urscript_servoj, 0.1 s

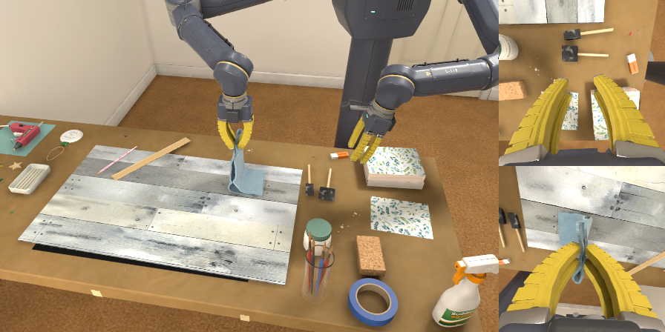R joints 27 82 -40 110 109 -97 69, 420 -557 912, 0 0 -100, -25 -97 0, 3. L joints 72 -2 -91 86 102 -88 10, 486 -209 889, -7 -25 -97, -97 24 0, 42. Camera 1334 -637 1607, -76 10 -65, 14 99 -1
servoj([0.4791, 1.4273, -0.7018, 1.9154, 1.8950, -1.6927, 1.2080]) # right
rq_move(248) # right
servoj([1.2547, -0.0284, -1.5827, 1.5055, 1.7833, -1.5396, 0.1674]) # left
rq_move(159) # left

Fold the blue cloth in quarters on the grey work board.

servoj([0.4276, 1.4434, -0.7086, 1.8675, 1.8523, -1.6005, 1.1193]) # right
rq_move(253) # right
rq_move(162) # left
